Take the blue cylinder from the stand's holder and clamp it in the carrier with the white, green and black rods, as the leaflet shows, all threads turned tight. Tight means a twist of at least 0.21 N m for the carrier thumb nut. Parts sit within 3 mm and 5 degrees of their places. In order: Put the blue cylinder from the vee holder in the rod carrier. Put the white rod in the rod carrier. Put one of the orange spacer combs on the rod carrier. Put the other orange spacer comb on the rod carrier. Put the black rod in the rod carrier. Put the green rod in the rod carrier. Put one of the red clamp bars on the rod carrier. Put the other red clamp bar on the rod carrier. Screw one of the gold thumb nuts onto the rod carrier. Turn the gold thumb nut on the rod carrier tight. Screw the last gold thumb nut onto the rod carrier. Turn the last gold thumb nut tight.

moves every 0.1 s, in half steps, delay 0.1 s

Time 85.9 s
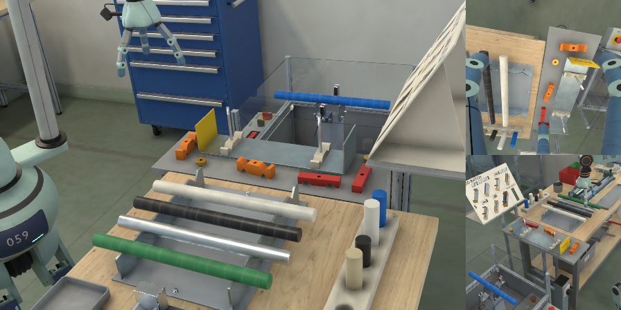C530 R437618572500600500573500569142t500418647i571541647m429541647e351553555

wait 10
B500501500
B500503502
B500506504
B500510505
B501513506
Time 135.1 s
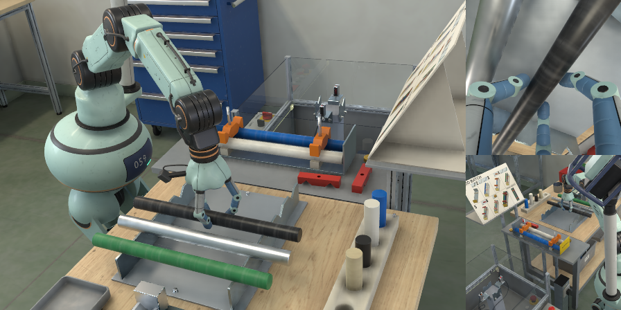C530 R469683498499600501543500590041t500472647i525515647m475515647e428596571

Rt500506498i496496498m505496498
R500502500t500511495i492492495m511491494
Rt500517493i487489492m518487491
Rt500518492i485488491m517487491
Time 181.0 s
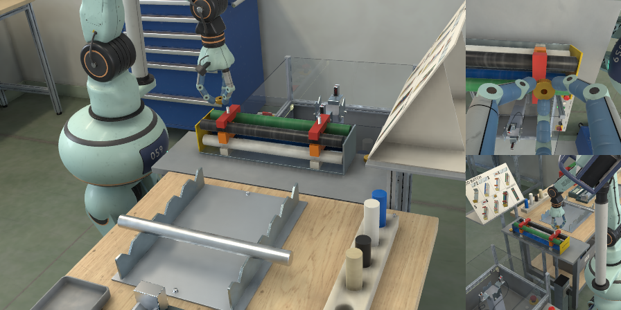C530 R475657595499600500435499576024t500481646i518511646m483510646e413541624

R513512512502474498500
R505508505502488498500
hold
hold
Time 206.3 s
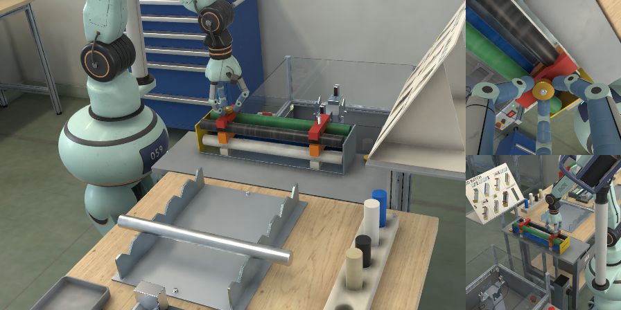C530 R478666597499600500402499519030t500477646i519512646m481512646e421543622

Rt500497501
R500500500500482500500m498501500
R500500500500440500500
R500498500500404500500i501500501
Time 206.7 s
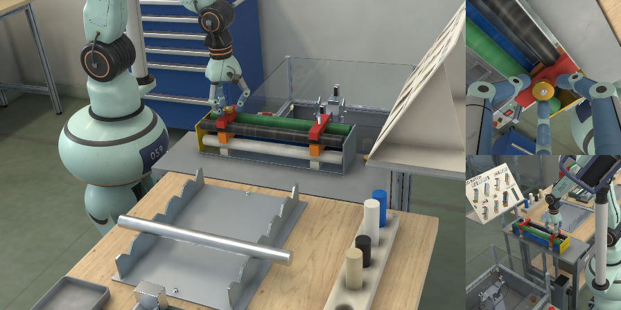C530 R478666597499600500400499508040t500472647i524514646m476514646e421543622

R500498500500390500500
R500498500500388500500
R500500500500388500500t500499500
R500500500500388500500
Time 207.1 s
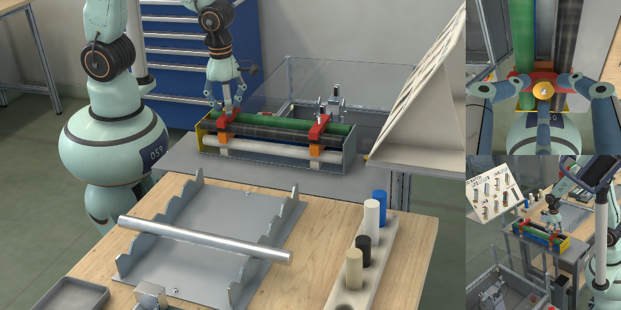C530 R478666597499600500426499433040t500473647i525514647m476514646e420543622

R500500500500388500500
R500500500500388500500
R500500500500388500500
R500500500500390502500
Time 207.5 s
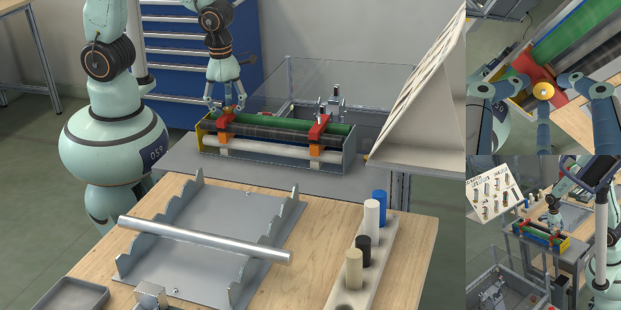C530 R478666598500600500501500400041t500472647i525514647m476514646e420543622

R500500500500390502500
R500500500502388500500
R500500500502388500500
R500500500500386500500
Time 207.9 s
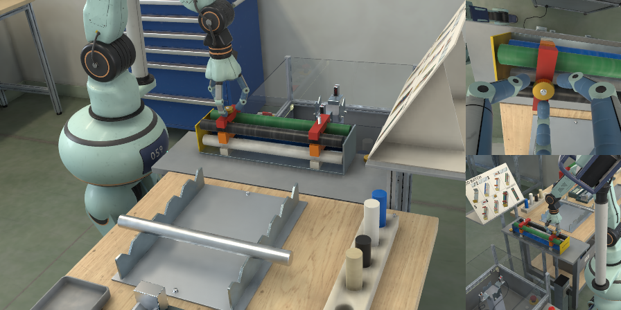C530 R478666598500600500574501433041t500472647i525514647m476514646e420543622

R500500500500388500500
R500500500500388500500
R500500500500388500500
R500500500500390500500
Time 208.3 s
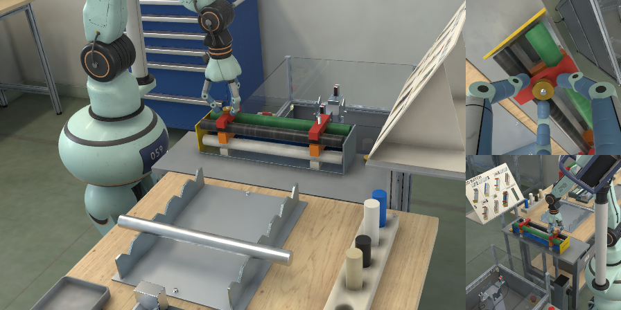C530 R478666598500600500599500511041t500472647i525514647m476514646e420543622

R500500500500390502500
R500500500500388502500
R500500500500388500500
R500500500500388500500
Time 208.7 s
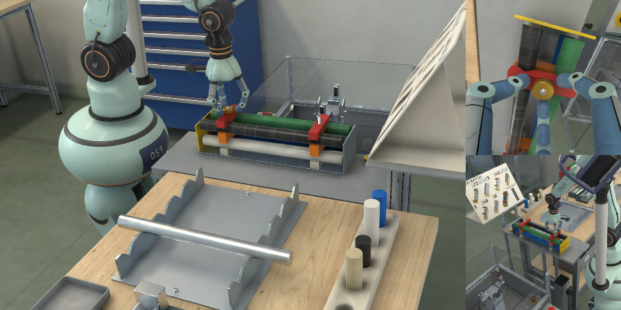C530 R478666598499600500559500581041t500472647i525514647m476514646e421543622

R500500500500388500500
R500500500500388500500
R500500500500388500500
R500500500500388500500t500510500i495497500m508495500
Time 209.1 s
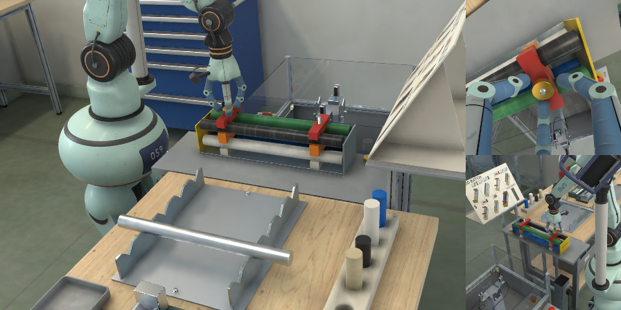C530 R478666598499600500480500598041t500472647i525514647m476514646e421543622

R500500500500388500500
R500500500500404500500t500506500i495497500m504497500
R500500500500446500500t500500499i495497500m504498500
Rt500504499i497498499m503499499
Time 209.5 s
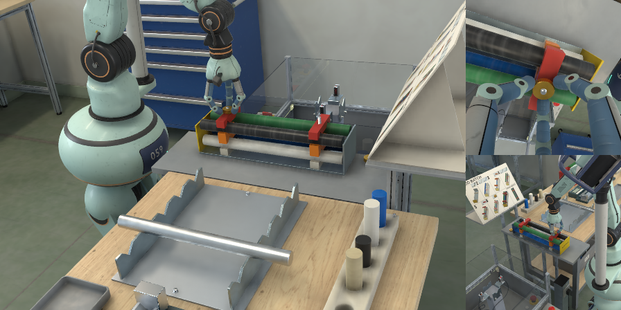C530 R478666597499600500419499559028t500479647i520511647m481510647e421543622

Rt500510496i491495495m510495495
Rt500513495i487492493m514492493
R500500500500518500500m514493493
R500500500500560500500
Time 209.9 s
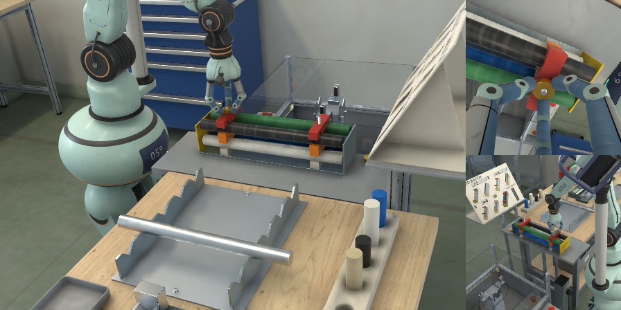C530 R478666597499600500419500558024t500480647i518510646m483510646e421543622

R498500500500596500500m513492493
R498500500500610500500t500512495i487493493m513491493
R498500500500614500500t500514494i485493492m515490492
R498500500500612500500t500515493i483492491m517489490
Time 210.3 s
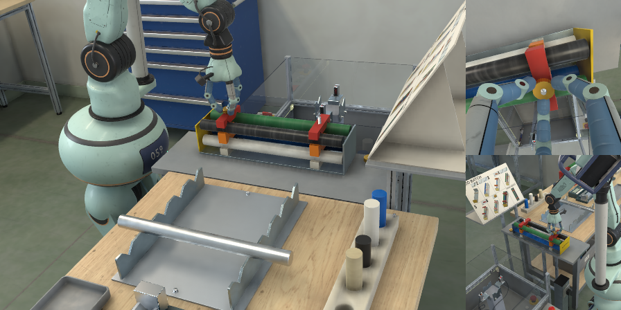C530 R478666597499600500475500597024t500480647i518510646m483510646e421543622

R500500500500612500500t500516493i482491491m518489490
R500500500500612500500i483491491
R498498502500614500500
R498498502500610500500
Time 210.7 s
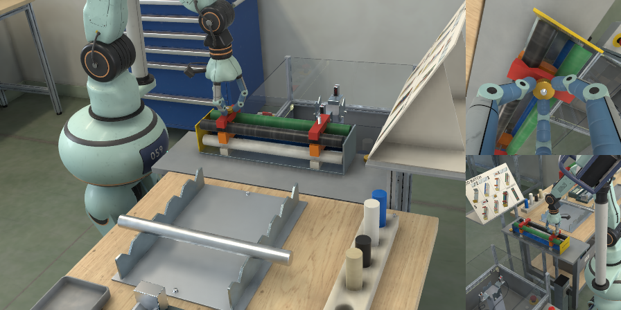C530 R478666597499600500556500583023t500481646i518510646m483510646e421543622

R500500502500610500500
R500500502500612500500
R500500502500614500500
R500500502500614500500
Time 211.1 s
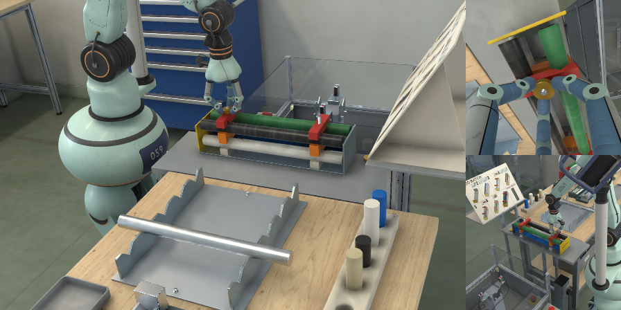C530 R478666597499600500599501515023t500481646i518510646m483510646e421543622

R500500502500612500500t500514493i484492491m517488490
R500500502500610498500
R502500502500612498500
R502498502500612500500t500515493i482493491m517486489
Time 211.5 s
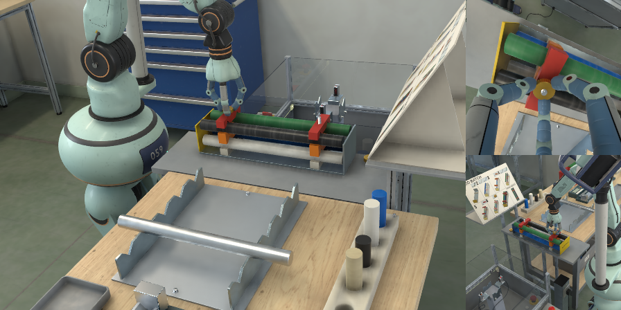C530 R478666597499600500571500429024t500481646i518509646m484511646e421543622

R502498502500614500500
R502500500500614500500
R502500500500602498500
R502498500498572498500i480494491m515485490
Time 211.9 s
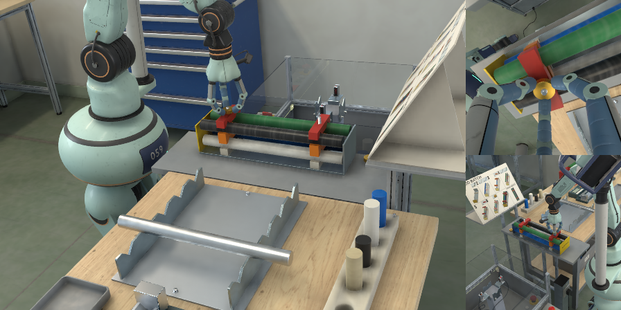C530 R478666598499600500506501400024t500481646i519509646m485511646e421543622

R500500500500464500500
Ri479495490m514483489
Rm516485489
Ri483490491m518488489
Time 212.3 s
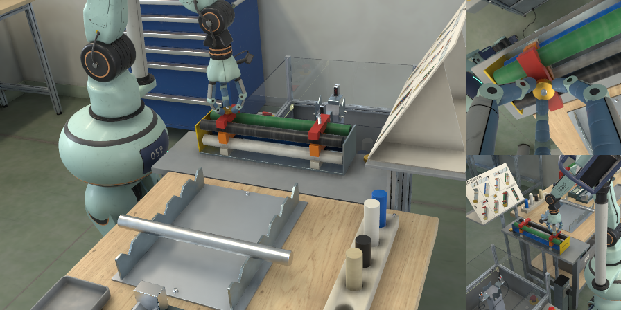C530 R478666598499600500514500401023t500481646i516512646m482508646e421543622

hold
R498500500500512500500i484490491m519489489
R498500500500530500500
R498500500500542500500
R500500500500546500500
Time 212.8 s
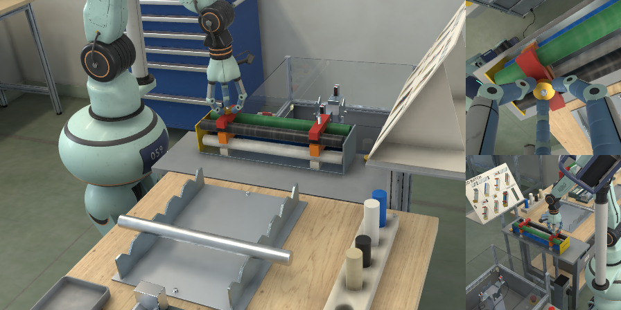C530 R478666598499600500504500400023t500481646i517511646m483510646e421543622

R500500500500546500500
R500500500500548500500i480495491m515484490
R502500498500542500500
R502500498500528500500
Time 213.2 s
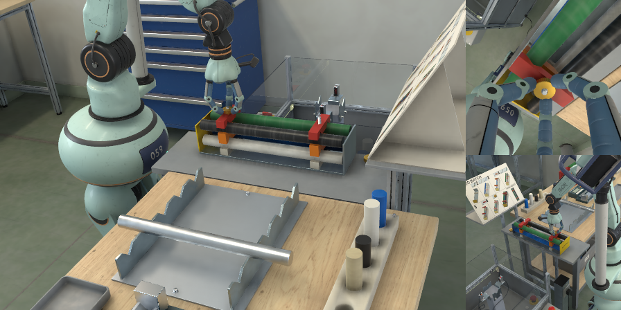C530 R478666598499600501470500405024t500481646i520508646m486512646e421543622

R502500498500518500500i478497491m513482490
R500500500500494500500
hold
Ri477497490m513482490
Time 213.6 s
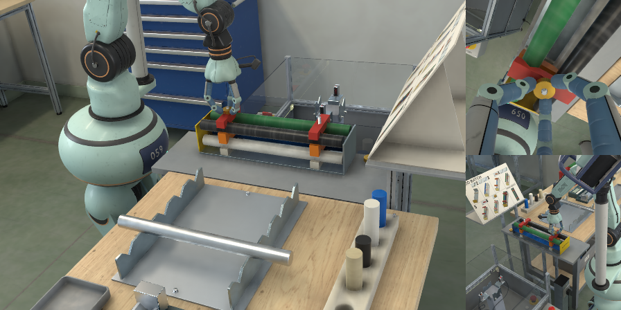C530 R478666598499600501460501408024t500481646i520509646m485511646e421543622

hold
hold
R500500498500524500500
R500500500500544500500
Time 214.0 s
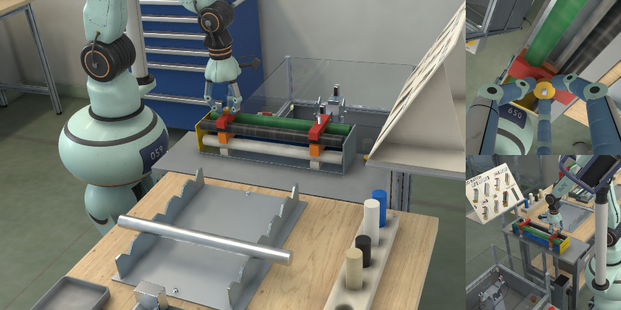C530 R478666598499600501461500408024t500481646i519509646m485511646e421543622

R500500500500534500500
Rt501515493i478498490m513481489
R500500498500504500500
hold
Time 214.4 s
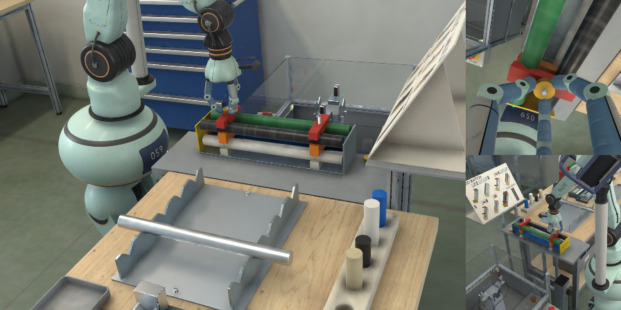C530 R478666598499600501445500417024t500481646i519509646m485511646e421543622

Rt501512495i485495494m512489493
Rt500504498i494499498m504495498
Rt500499500i501501500m499501500
Rt500497500i502502500m497501500
Rt500496500i504504500m495502500
Rt500493499i505505500m492503500
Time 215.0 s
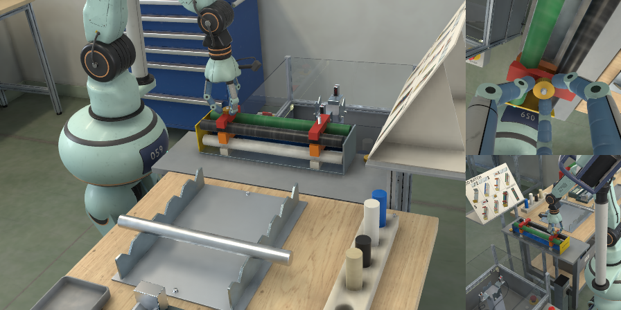C530 R478666598499600501444501417028t500478647i521509646m484512646e421543622

Ri503504500m494502500
Rt500497500i501502500
hold
hold
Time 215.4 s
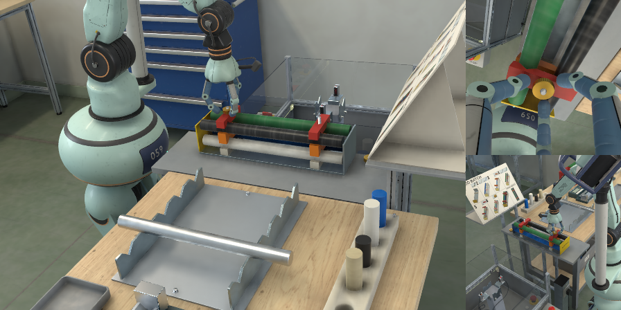C530 R478666597499600501444500417040t500472646i525514646m477515646e421543622

R500484500
R502470500
R521466492500494500500
R543470483498488498500t500503500i497498500m502498500
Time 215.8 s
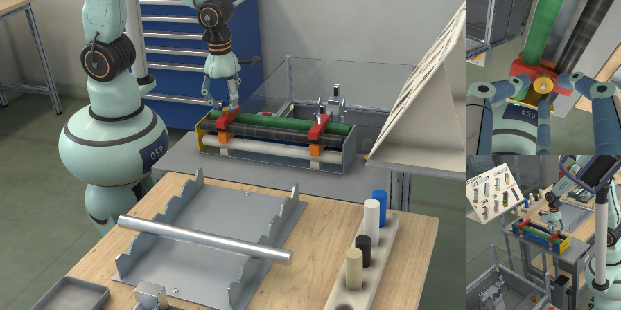C530 R478662597500600501444500417040t500472647i525514646m476515646e418542623

R576478472498480498500t500504499i495498499m504497499
R599484465497472497500t500502500i497499500m502498500
R612492458497468497500t500505498i495497498m505497498
R614496458495468495500t500499501i501501501m499500501
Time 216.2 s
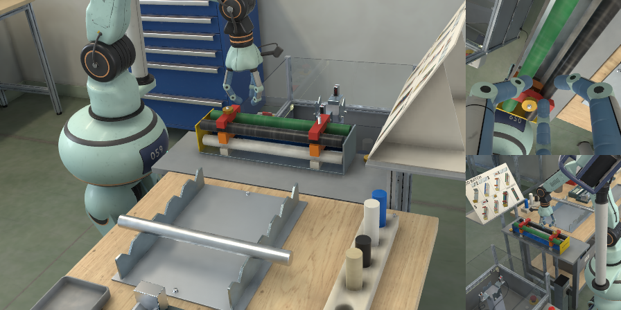C530 R496658591501600499459500409033t500475646i521512646m479512646e426545620

R616500457495468495500t500504499i495497499m505497499
R616500457495468495500t500498501i502501501m498501501
R616500457495468495500
R618500457495468495500
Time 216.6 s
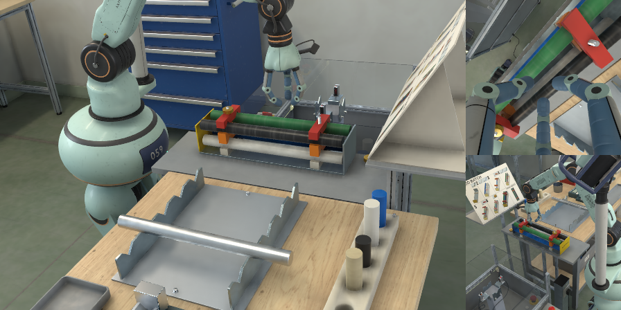C530 R524657581504600497485497401031t500476646i520512646m480512646e448557611

R616502457495468495500
R616504457493468495500
R618510457493468495500
R610520458495470495500
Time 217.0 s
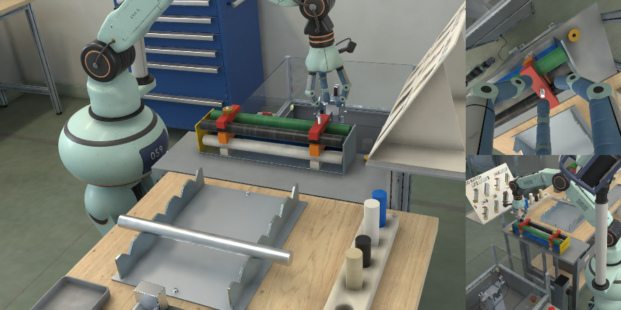C530 R546658573507600495506494400034t500475646i521512646m479512646e461570607

R593534464495476497500
R568544473496482499500
R540556485498490498500
R517566492t500499500m499500500
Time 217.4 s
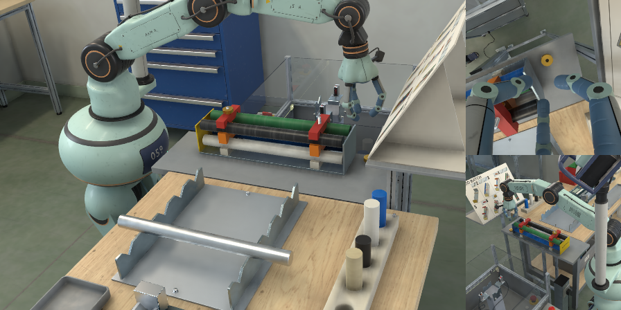C530 R564666566508599494522492403034t500475646i522512646m479512646e476595602

R509564494
R509560496498500500500t500498500i502501500m498501500
R509550496
R507540494
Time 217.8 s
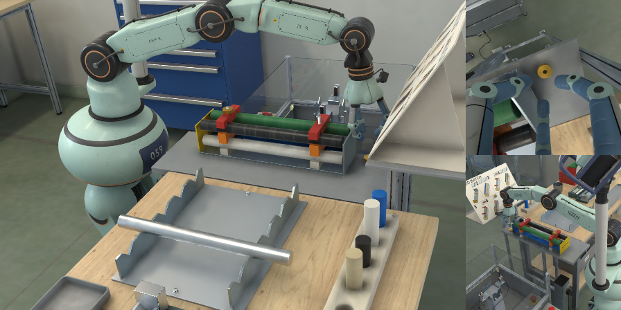C530 R566680565508599493523491403037t500474646i523513646m477513646e481607600

R503522495500500498500
hold
R500500500
hold
